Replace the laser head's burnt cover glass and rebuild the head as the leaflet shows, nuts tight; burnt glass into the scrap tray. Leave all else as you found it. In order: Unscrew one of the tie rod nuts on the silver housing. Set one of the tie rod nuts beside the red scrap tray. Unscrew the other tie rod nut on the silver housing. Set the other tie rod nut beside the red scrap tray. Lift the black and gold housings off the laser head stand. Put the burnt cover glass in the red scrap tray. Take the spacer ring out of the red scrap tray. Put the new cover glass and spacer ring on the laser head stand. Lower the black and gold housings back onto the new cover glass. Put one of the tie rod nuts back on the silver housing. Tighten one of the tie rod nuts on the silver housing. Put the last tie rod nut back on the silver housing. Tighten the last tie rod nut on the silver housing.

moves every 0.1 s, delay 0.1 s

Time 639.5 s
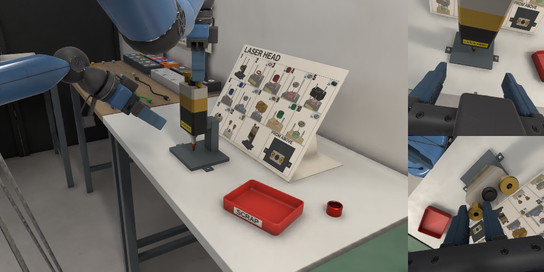C524 R497555462500600500493500600025e482513385 L470578453566565538550500414094e373539375

R500499500500442500500
R500499501500442500500
R500499501500442500500
R500499501500441500500
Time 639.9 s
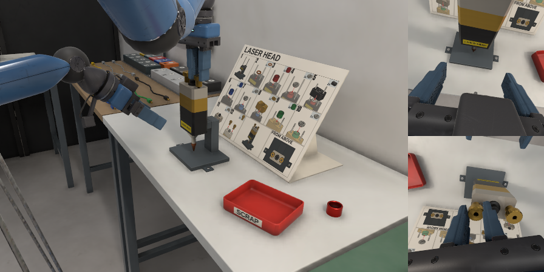C524 R497555462500600500418500557025e482513385 L470578453566565538550500414094e373539375

R500499501500441500500
R500499501500442500500
R500499501500442500500
R500499501500442500500
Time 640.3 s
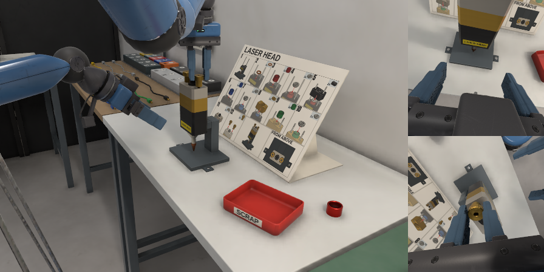C524 R497555462500600500404500471025e482513386 L470578453566565538550500414094e373539375

R499499501500442500500
R499499501500441500500
R499499501500441500500
R499499501500442500500
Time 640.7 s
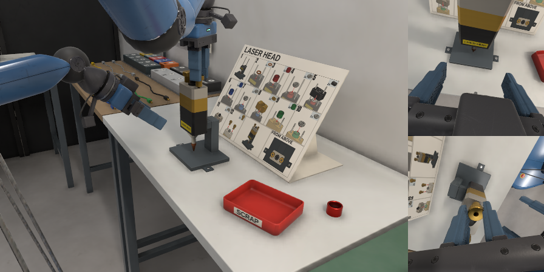C524 R497555462500600500463500407025e482513386 L470578453566565538550500414094e373539375

R499499500500442500500
R499499500500442500500
R499499500500442500500
R499499500500442500500
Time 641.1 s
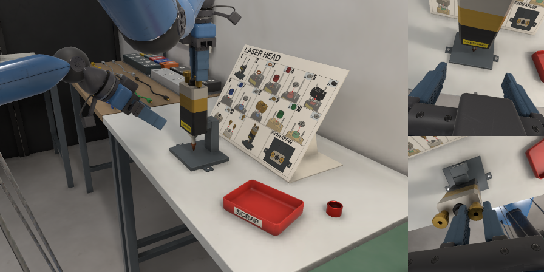C524 R497555462500600500549500413025e482513386 L470578453566565538550500414094e373539375

R499499500500446500514
R499499500500466500509
hold
hold
